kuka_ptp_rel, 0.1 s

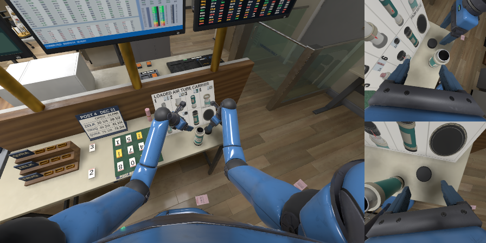R joints 8 25 80 8 -96 138, 617 -255 107, 17 12 -98, 59 -81 0, 77. L joints -22 19 97 20 -85 149, 576 -69 197, 33 -51 -79, -84 -55 0, 76. Torso joints 780. Base. Camera 104 -6 848, 60 -5 -80, -9 -100 0

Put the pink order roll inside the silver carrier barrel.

R: PTP_REL {A1 -1.45, A2 2.84, A3 -6.00, A4 -2.05, A5 0.58, A6 1.09}
L: PTP_REL {A1 2.57, A2 0.57, A3 0.58, A4 0.01, A5 -1.18, A6 -0.05}
